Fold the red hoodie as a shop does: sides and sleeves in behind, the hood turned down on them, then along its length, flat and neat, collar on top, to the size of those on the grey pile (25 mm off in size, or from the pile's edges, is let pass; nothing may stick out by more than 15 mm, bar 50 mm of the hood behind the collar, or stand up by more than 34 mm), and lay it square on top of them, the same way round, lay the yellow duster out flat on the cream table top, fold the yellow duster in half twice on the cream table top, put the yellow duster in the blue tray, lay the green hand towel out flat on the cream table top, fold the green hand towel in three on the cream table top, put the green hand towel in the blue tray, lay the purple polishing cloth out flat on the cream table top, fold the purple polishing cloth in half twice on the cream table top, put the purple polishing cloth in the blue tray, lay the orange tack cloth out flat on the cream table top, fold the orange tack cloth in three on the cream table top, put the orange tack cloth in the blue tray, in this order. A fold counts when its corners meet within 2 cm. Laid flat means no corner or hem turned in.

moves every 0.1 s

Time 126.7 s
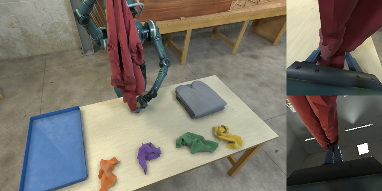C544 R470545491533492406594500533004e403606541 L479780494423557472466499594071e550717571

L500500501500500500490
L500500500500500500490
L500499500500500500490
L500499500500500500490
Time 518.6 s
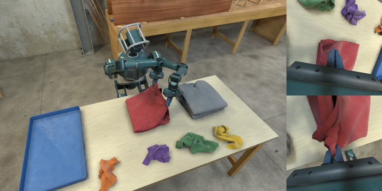C544 R524743526482597484408478469008e462683515 L547735464482594470408473472003e583713545

R504506502501501501500 L506508501499500502500
R508513504 L512517502499500503500
R510517505500500501500 L514520503499500503500
R509516505500500501500 L513519503499500503500
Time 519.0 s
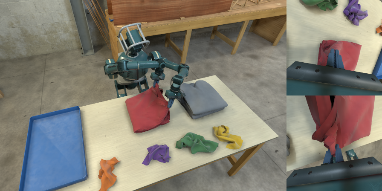C544 R526746527481597485408477470008e466685516 L550740464479593469409470472003e587717548

R509517505500500501500 L513519503499501503500
R509518504500500501500 L513520502499501503500
R507521504500500501500 L512524502499500504500
R505525504500500502500 L508527502499500504500
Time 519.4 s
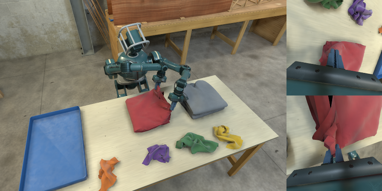C544 R530756529479597485408475469008e471690517 L556751466474591468410465474003e592723552

R505527504 L508530501499500504500
R505525504500501501500 L508528501499501504500
R503515503 L505517501
hold
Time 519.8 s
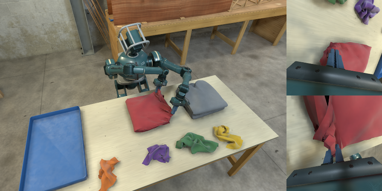C544 R532766531477596485408473470008e475695517 L559762466468589467412460475003e595730555

hold
hold
hold
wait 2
R500505501 L501511500500499500500
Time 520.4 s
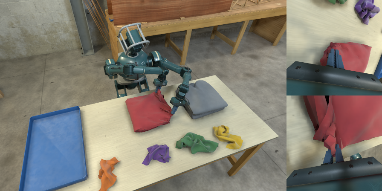C544 R532766531477596485408473470008e475695517 L559762466469589467412460475003e595730555

R501510502501499500526 L502520500500499500527
R503508502 L503515500
R504503502 L504505501
R504500502 L504500501500500500500
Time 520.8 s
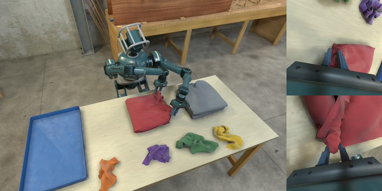C544 R533769532477596486409474469034e477696517 L560767467469589467412460474024e596733556

R505500502 L504499501
R508498502501500498500 L505497502
R510496503502500496500 L505495502
R510495503502500496500 L505494502
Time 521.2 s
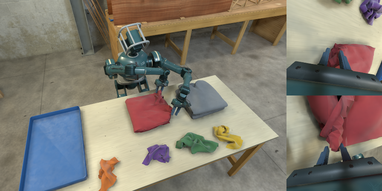C544 R537768533480597487408477469034e478697518 L562766467469589467412460474030e597732557

R510493503502500496500 L506493502
R508487504502500496500 L506484502502500497500
R505481505502500496500 L505474502504499493500
R503477505503500496500 L504469502504499492500
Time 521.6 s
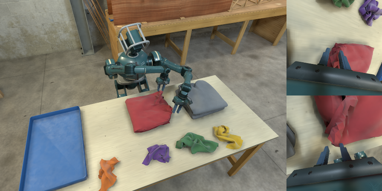C544 R540762535486598490407483468034e477695519 L565759468474591469410465472030e596728556

R502477504503500497500 L505470503504500493500
R497476500 L504472504503500494500
R491473498 L503473505503499494500
R488471498 L502474505503499494500
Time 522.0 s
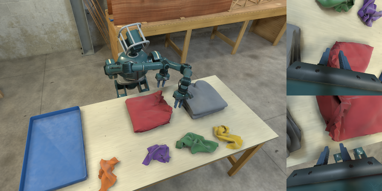C544 R539751535488599493406487468034e473690518 L567746470483595474408475470030e593719553

R488471499 L502474505502500495500
R489469498 L503474505502500495500
R490470499500500500500 L502476505502499495500
R493481499 L501485503
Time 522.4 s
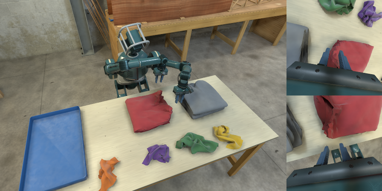C544 R534737534489599493406487467034e467684518 L568735472491597477406484469030e590712552

hold
L501500500
L500500500
R500500500
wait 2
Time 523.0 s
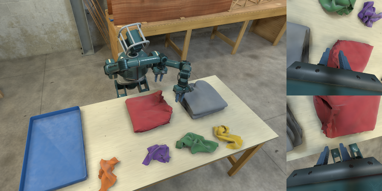C544 R533736534489599493406487467034e467684518 L568734473491597477406484468030e589711552

L499500499
hold
hold
hold
R495502496500500499540 L515498512501500499470
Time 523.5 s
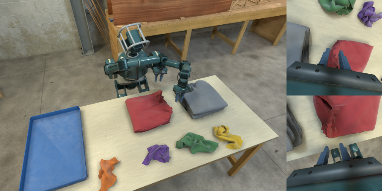C544 R533736534489599493406487467034e467684518 L568734472491597477406484468030e589711552

R489504493501500499540 L531497525502500497500
R488505493501500499540 L537497529502500497500
R488506492501500498540 L537498529503500497500
R488506491501500498540 L536499528503500497500
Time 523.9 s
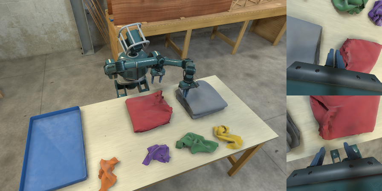C544 R528738531491599494406489467065e461684513 L582732484496598480406489468002e597712562

R488505491501500499540 L536499528502500497500
R488505492501500499536 L537498528502500497500
R488505492501500498500 L536497528503500497500e512495526
R487506491 L537498528503500497500
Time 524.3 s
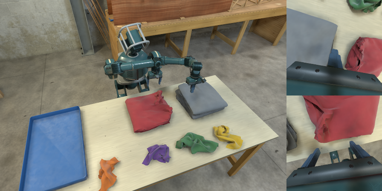C544 R523741527494600496406493467101e454685509 L598732497500599484406495468000e604712573

R487506492501501499500 L538499528502500497500e509497525
R488506492501500499500 L538500529503500497500
R489505492501500498500 L536498531503500497500
R490505494 L534500532503500498500
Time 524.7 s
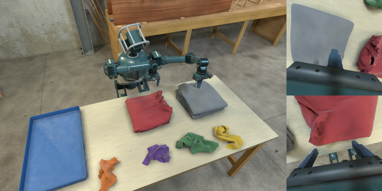C544 R517743523496600497406495467110e447687505 L615731510504599487405500468000e607712584

R490505495e489499496 L534504532503500499500
R491505495501500499500 L534506533503500500500
R492506496 L534506535503500500500
R492506496 L534507534503500500500
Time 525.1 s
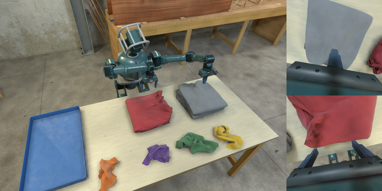C544 R513746521497600498405497468110e442687503 L630733526505600492405502468000e610715594

R492505496500500499500 L535507535504500500500
R492506496501500499500 L535506535504499499500
R491506496501500499500 L535505534503499499500e501501516
R491505495 L535505535503500500500
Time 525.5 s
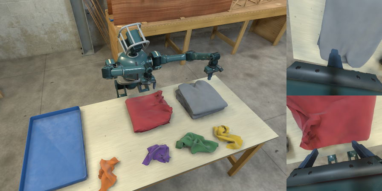C544 R510748519499600499405499468110e438689501 L645736541505600497406503467000e611716602

R492505496501500499500 L533505536504500500500e500499513
R492506495 L533506536504500499500
R492507496 L531507533503500499500
R495506498 L524513525
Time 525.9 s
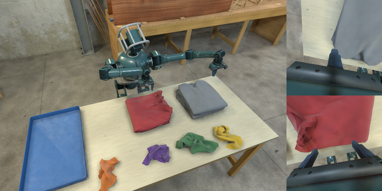C544 R506751517500600500405500468110e433690499 L659739557505600502405505468000e611717607

R499505499 L515518516
R500505499 L511521512
R501505500 L509520511
R501503500 L506512507
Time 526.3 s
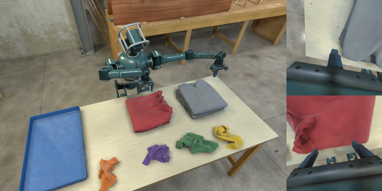C544 R506753517500600500405500468110e433691499 L665747564505600502405505468000e611720611

R500501500
hold
R500500500500500499500
R500500500
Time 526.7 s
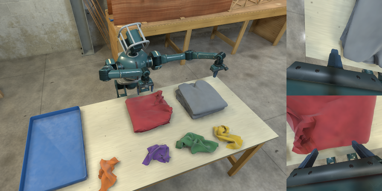C544 R506754517500600500405500468110e433692498 L666748564505600502405505468000e611720611

hold
L500502499
L503513499
L505524499500500501500
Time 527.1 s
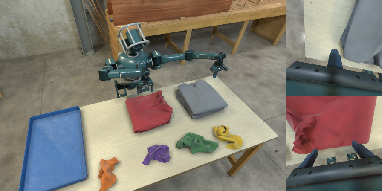C544 R506754517501600500405501468110e433692498 L666751564505600502405506468000e611721611

L506529499499499501500
L506530499499499501500
L502532499
L498533499
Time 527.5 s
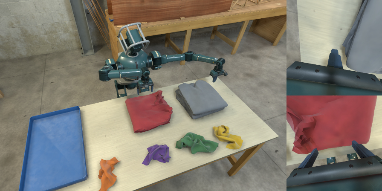C544 R506754517501600500405500468110e433692498 L668764563503600502406504467000e611724612

L494521499
L491507498
L491500497
L491499496
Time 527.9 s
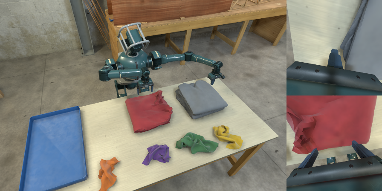C544 R506754517501600500405500468110e433692498 L665770563504600502406504467000e611726616

L491499496
L489500495
L489500495
L489500495
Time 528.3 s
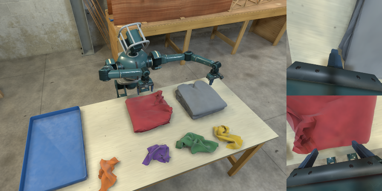C544 R506754517501600500405500468110e433692498 L661769561504600502406504467000e611726617

L489500495
L490501495
hold
L497501498
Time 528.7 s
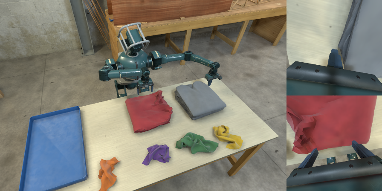C544 R506754517501600500405500468110e433692498 L658769560504600501406504467000e611726618

hold
hold
L510490501500501500500
L520478502500501500540
L515469495499501500540
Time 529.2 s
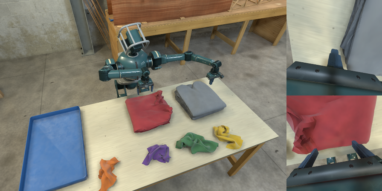C544 R506754517501600500405500468110e433692498 L662765560504600501406504467003e611725615

L504465488499501500540
L499463486499500499538e500484481
L499463486
L500462487499500499500
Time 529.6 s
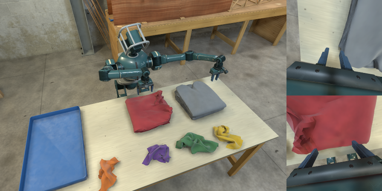C544 R506754517500600500405500468110e433692499 L663749555504600499405504468039e611719606

L499465484499500500540
L490474476499500500540
L480482467500500500540
L476486462501500501540
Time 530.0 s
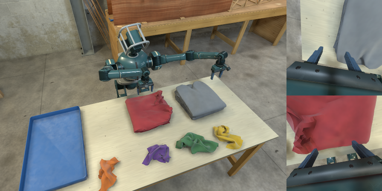C544 R506754517500600500405500468110e433692499 L658736544504600498405503468075e610712596

L476487462501500501535
L474488462
L473488463500500501500
L474488463
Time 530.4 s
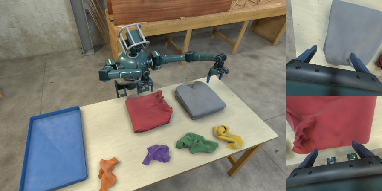C544 R506754517500600500405500468110e433692499 L647731527503600499405502468110e606708583

L475488463501500501500
L475488463501500501500
L475488465500500501500
L480490472
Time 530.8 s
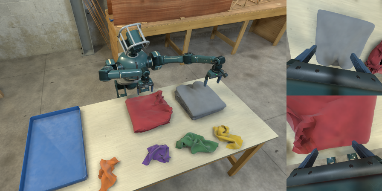C544 R506754517500600500405500468110e433692499 L636725511501600500405501468110e597702567

L487492479
L490494483500500500500e474490472
L491495486
L493496492500500500500e467493470
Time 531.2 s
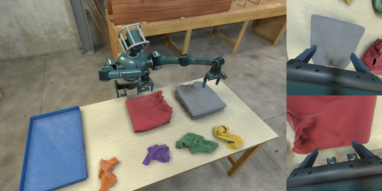C544 R506754517500600500405500468110e433692499 L631722502500600500405500468110e586698555

L497499497
Le493499494
hold
L500500500
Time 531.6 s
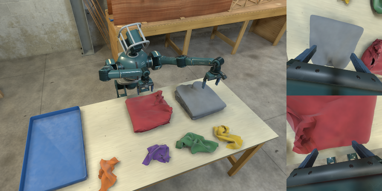C544 R506754517501600500405500468110e433692498 L630722502500600500405500468110e580697550

hold
hold
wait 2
L500500501
hold
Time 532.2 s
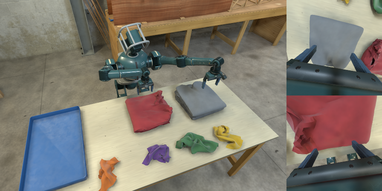C544 R506754517501600500405500468110e433692498 L630722502500600500405500468110e580697549

hold
L497501497500503500500e521503517
L492502497500506500500
L489503501499507500500
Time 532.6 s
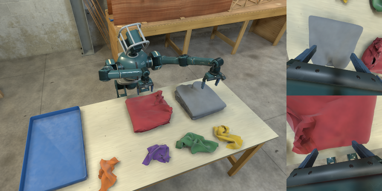C544 R506754517501600500405500468110e433692499 L629723501500600501404501472110e588699556

L487501500499507500500
L487502498500507500500
L482505497500511500500
L477507497499515500500
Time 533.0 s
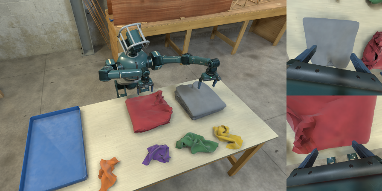C544 R506754517501600500405501468110e433692499 L622724500501600500401501485110e594701563

L474507497499517500500e510502514
L474506497499517499500
L474506498499516500500e505497511
L474508498500517500500
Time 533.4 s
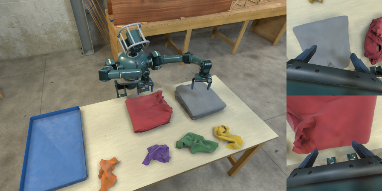C544 R506754517501600500405501468110e433692498 L611727499502600498401502511110e598701569

L474506498500517500500e501497505
L474505497499516500500
L474505496499516500500
L474507496500517500500
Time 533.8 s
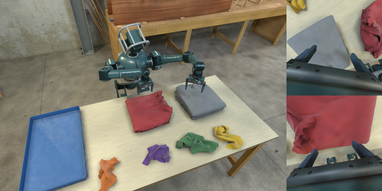C544 R506754517500600500405500468110e433692499 L599730498502600497407503536110e598700570

L474507495500517499500
L475506495499517499500
L475506496499517500500
L476507497500516500500
